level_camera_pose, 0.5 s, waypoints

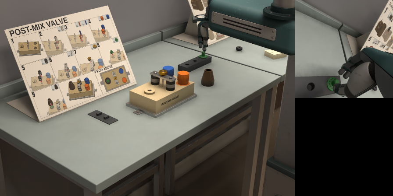R 232 660 1856, 0 100 0, -15 0 99, 23, tips 15 28 124, 21 66 125, 4 67 125. Base. Camera 731, 1 43 90, 100 -1 0
R558665714500600500485500599023t500500500i500500500m500500500 B500500500

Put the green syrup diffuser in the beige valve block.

R558671714500600500485500599008t500507500i500490500m500490500
